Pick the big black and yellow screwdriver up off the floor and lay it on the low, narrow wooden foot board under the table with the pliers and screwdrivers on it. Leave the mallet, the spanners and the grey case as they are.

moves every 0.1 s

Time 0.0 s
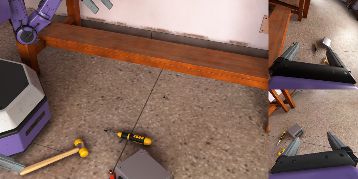C539 R432659356582557502501501400094e372551385 L470634553566556449451481415094e380662555

L500500500500500500469
L505503500497498502500
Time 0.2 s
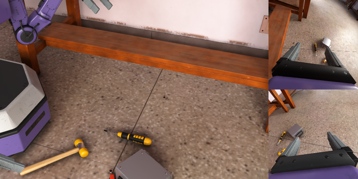C539 R432659356582557502501501400094e372551385 L470634553566556449451481415070e380662555

L513508499492495505500
L524515498485490509500
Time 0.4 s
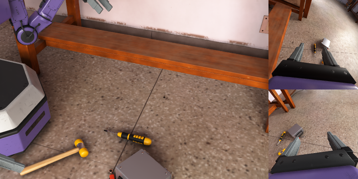C539 R432659356582557502501501400094e372551385 L473635553566555448455474415063e381662555

L533521496480486512500
L542528495475482515500
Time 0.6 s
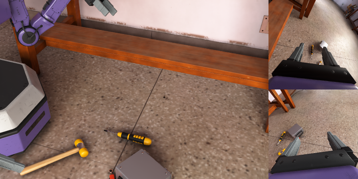C539 R432659356582557502501501400094e372551385 L479639552566553447465460416063e383662552

L550536492471479518500
L554542491470477519500e525493465
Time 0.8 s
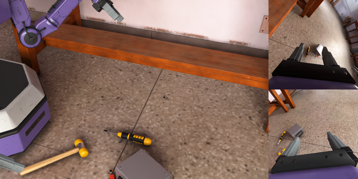C539 R432659356582557502501501400094e372551385 L488646551567551446481441421063e387661547

L555546489470476520500e525491465
L553548487472475519500
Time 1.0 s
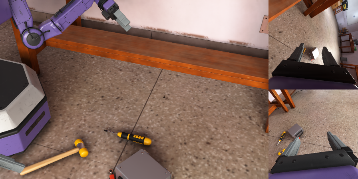C539 R432659356582557502501501400094e372551385 L498654549569549446500426432063e392660541

L552550486473475519500
L549552485474475518500
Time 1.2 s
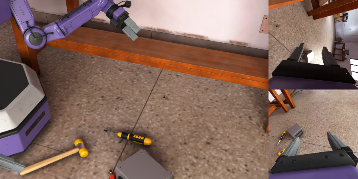C539 R432659356582557502501501400094e372551385 L507663547571548448518417447063e396658536

L548554484475474517500
L545555482476473516500
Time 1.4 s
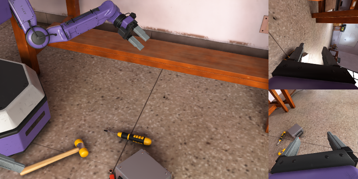C539 R432659356582557502501501400094e372551385 L516673544573548452533413465063e400656533

L544556481476471516500
L541556481475470515500
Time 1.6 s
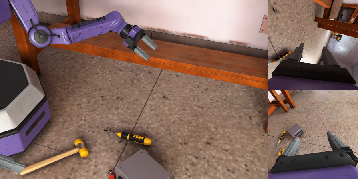C539 R432659356582557502501501400094e372551385 L524682541577548457546413485063e404653530

L540556479474468513500
L536551480473466511500
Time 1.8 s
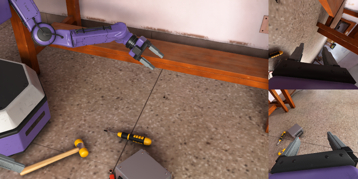C539 R432659356582557502501501400094e372551385 L531692537580547464554416509063e408651529

L531544480471464509500
L526535483470463508500
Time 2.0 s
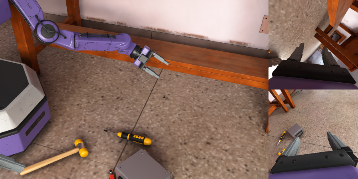C539 R432659356582557502501501400094e372551385 L536700534585546473553423535063e412648528

L521527485470463506500
L517518489470464505500
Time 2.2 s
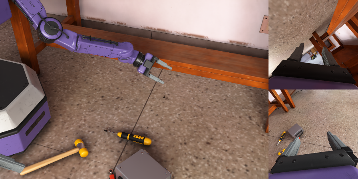C539 R432659356582557502501501400094e372551385 L540704531588545484545434560063e416645527

L512512492470464505500
L509507495469465506500
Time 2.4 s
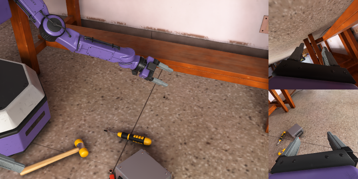C539 R432659356582557502501501400094e372551385 L542706530589545495531448579063e420642526

L505504497468465506500
L503502498468466507500
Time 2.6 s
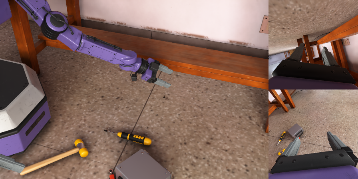C539 R432659356582557502501501400094e372551385 L543707530588548504514466593063e423638524

L500502498467467508500
L497502497466469509500
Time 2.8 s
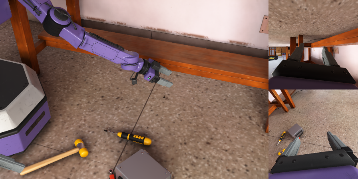C539 R432659356582557502501501400094e372551385 L543707530584553511496486599063e426633522

L494503495466470509500
L491504494465470510500e516473495
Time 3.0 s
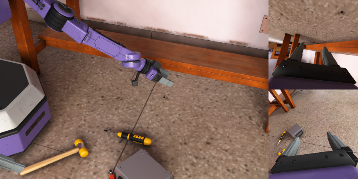C539 R432659356582557502501501400094e372551385 L542707529579560514477507597063e430627521

L489505491465471510500e515473497
L486505487464472511500e515470498
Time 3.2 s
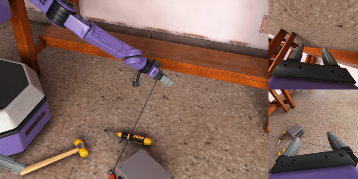C539 R432659356582557502501501400094e372551385 L540708527572568514460526588063e432623520

L483504482464473511500
L479503477463473512500
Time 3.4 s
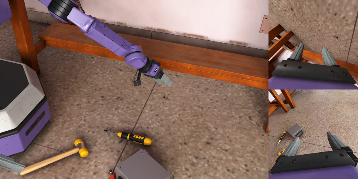C539 R432659356582557502501501400094e372551385 L537709524566575509444541572063e435617519

L476503472463474512500
L472503465463474513500
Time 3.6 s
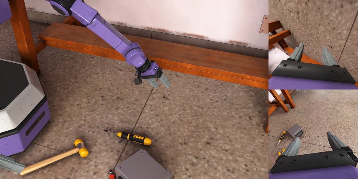C539 R432659356582557502501501400094e372551385 L533709519560580501431551551063e438610520

L467503460463475514500
L461507457463476515500
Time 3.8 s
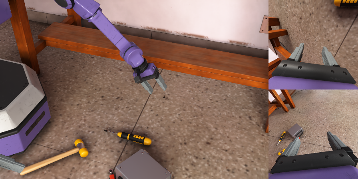C539 R432659356582557502501501400094e372551385 L527710511554584492420554527063e440604521

L456515455464475515500
L454523455467474514500
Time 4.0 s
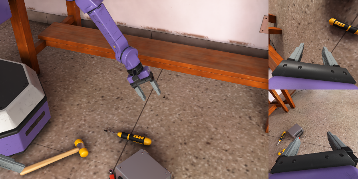C539 R432659356582557502502501400094e372551385 L519713503549585481413550503063e444599528

L455529456470473514500e508523549
L460529460473470512500e501537544
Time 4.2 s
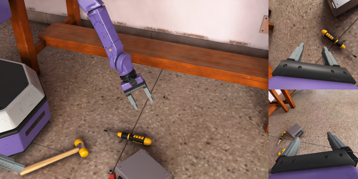C539 R432659356582557502502501400094e372551385 L511718494546585473411541480063e446602536

L465527464475466511500e494545533
L473523470477462510500e489545523
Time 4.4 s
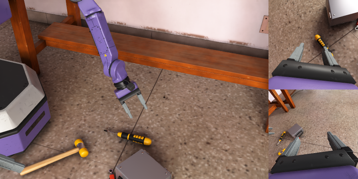C539 R432659356582557502501501400094e372551385 L506722487546584470416531456063e445609542

L480519476479459510500e486541512
L486515484481459509500
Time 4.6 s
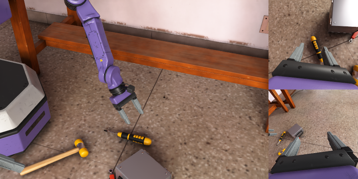C539 R432659356582557502501501400094e372551385 L503725483549583471429518432063e443617545

L490512491484459508500
L494509498487465507500
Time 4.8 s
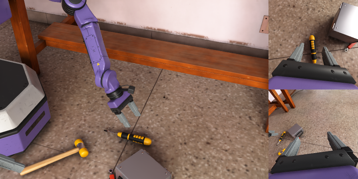C539 R432659356582557502501501400094e372551385 L501727481551583476447508415063e440622545

L497506501491473505500
L499503502494483503500
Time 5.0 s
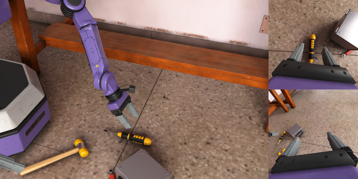C539 R432659356582557502502501400094e372551385 L501728481552583479461501408063e439624544

hold
hold
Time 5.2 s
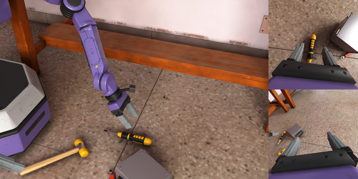C539 R432659356582557502502501400094e372551385 L501728482552583480465500406063e439625544

hold
hold
R500502500 L500503501e499504501
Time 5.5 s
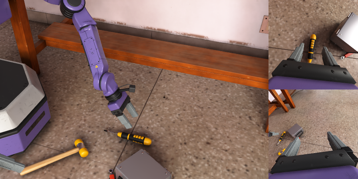C539 R432659356582557502501501400094e372551385 L501728482552583480465500406063e439625544

R500508500e500508500 L500508501e499510501
R500517500e500516500 L500517501e499518501
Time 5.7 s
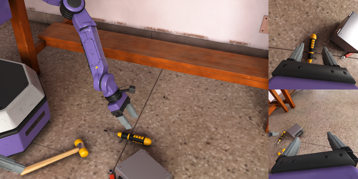C539 R432660356582557502502501400094e372552385 L501730482552583480465500406063e438626544

R500525500e500524499 L500525500e499525498
R500530500e500529498 L500530499e498529496
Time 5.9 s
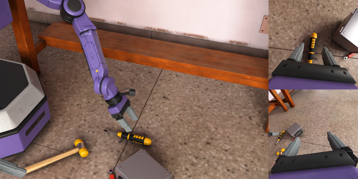C539 R432665356582557502502501400094e373556385 L501735482552583480465500406063e438630544

R500529500e500529498 L500530499e498529497
R500527500e500527499 L500528500e499527499
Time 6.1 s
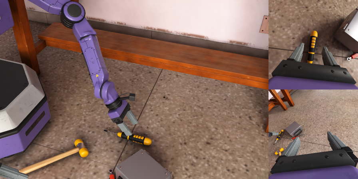C539 R432671356582557502501501400094e373561385 L501740482552583480465500406063e438635543

R500525500e500526500 L500526501e500526500
R500525500e500525500 L500525500e500525500
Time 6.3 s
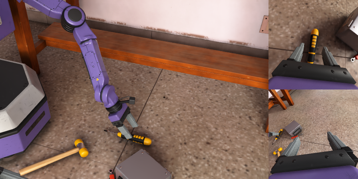C539 R432675356582557502501501400094e373566384 L501745482552583480465500406063e438640543

R500525500e500525500 L500525500e500525500
R500524500e500524501 L500524500e500524501
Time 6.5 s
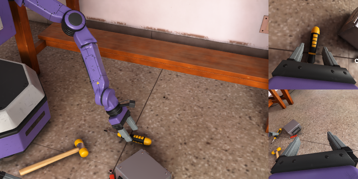C539 R432680356582557502501501400094e373570384 L501749482552583480465500406063e438645543

R500519500e499521503 L500519500e503522504
R500511500e499513503 L500511500e503514505
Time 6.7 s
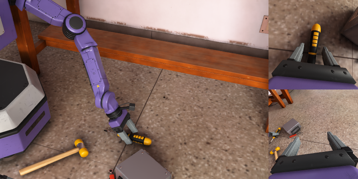C539 R432683356582557502501501400094e373574385 L501753482552583480465500406063e438649543

hold
hold
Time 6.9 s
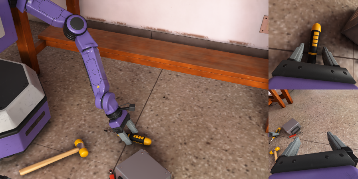C539 R432683356582557502501501400094e372576385 L501753482552583480465500406063e439650544

hold
hold
hold
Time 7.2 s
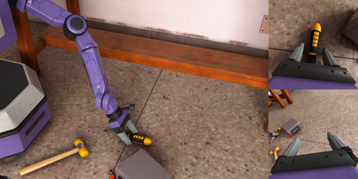C539 R432684356582557502501501400094e372576385 L501753482552583480465500406063e438650544

L500500500500500500460
L500500500500500500460
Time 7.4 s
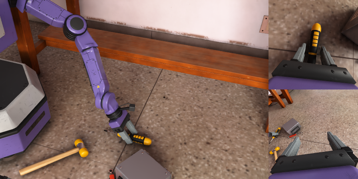C539 R432684356582557502501501400094e372576385 L501753482552583480465500406036e438650544

L500500500500500500460
L500500500500500500490
L500499500500500500490
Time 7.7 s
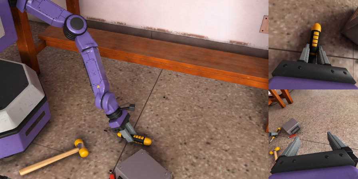C539 R432684356582557502501501400094e372576385 L501753482552583480465500406029e438650544

L501492501500499500490
L503482503
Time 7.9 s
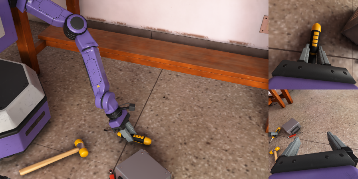C539 R432684356582557502501501400094e372576385 L501752482552583481465500406029e439650545

R500500500 L508471508500499501500
L513465515
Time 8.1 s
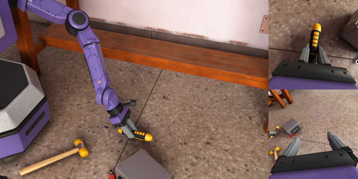C539 R432684356582557502501501400094e372576385 L502746483552583481466500406029e441647547

L515467518e511477525
L513474517500499501500e507483522
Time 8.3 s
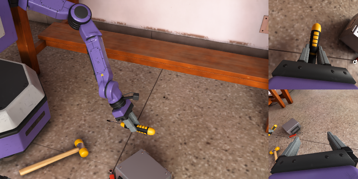C539 R432684356582557502501501400094e372576385 L505741487552583481466500406029e443642552

L508485512
L504492506
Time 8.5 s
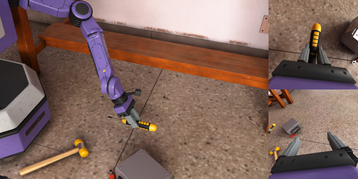C539 R432684356582557502501501400094e372576385 L506738489551584481467499406029e444640555

hold
hold
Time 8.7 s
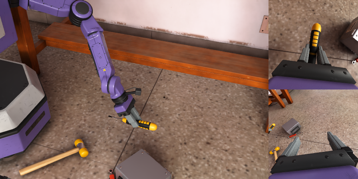C539 R432684356582557502501501400094e372576385 L506738489551584481467499406029e444639555

L500500500
L500499501
L503494509
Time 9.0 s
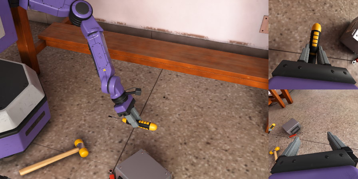C539 R432684356582557502501501400094e372576385 L506738489551584481467499406029e444639555

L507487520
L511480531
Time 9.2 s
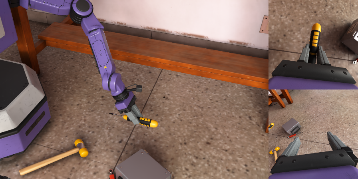C539 R432684356582557502501501400094e372576385 L508735493552584481467499406029e444637558

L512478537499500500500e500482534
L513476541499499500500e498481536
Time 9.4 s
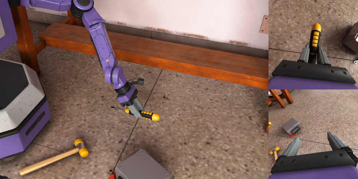C539 R432684356582557502502501400094e372576385 L510731500552584481467499406029e444634564

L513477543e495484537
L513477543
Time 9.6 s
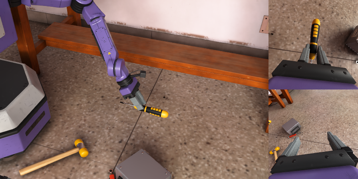C539 R432684356582557502502501400094e372576385 L512727508552583481467499405018e444631570

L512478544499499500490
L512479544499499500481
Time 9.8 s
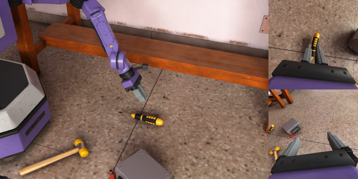C539 R432684356582557502501501400094e372576385 L514723516552583481468498405002e442628576

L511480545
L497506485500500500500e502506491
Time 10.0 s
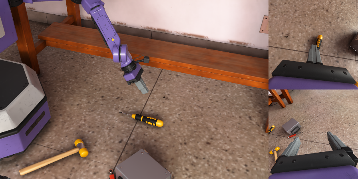C539 R432684356582557502502501400094e372576385 L516719523552583481468498405000e441625582

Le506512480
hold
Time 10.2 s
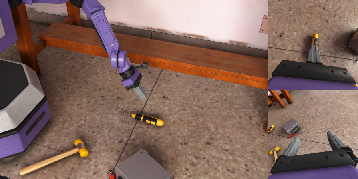C539 R432684355582557502501501400094e372576385 L514723514552583481468498405000e442627578

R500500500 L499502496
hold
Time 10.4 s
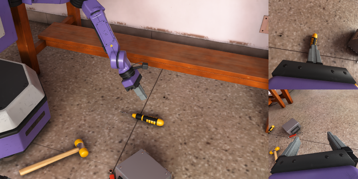C539 R432684356582557502502501400094e372576385 L514723514552583481468498405000e442627577

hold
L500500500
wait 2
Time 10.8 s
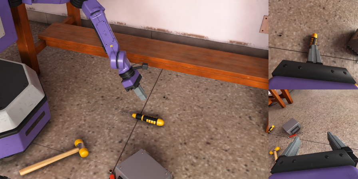C539 R432684356582557502501501400094e372576385 L514723514552583481468498405000e442628577

hold
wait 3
L500500500500500500540
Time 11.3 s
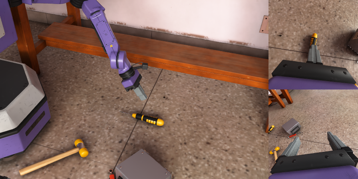C539 R432684356582557502501501400094e372576385 L514723514552583481468498405000e442628577

L500500500500500500540
L500500500500500500540
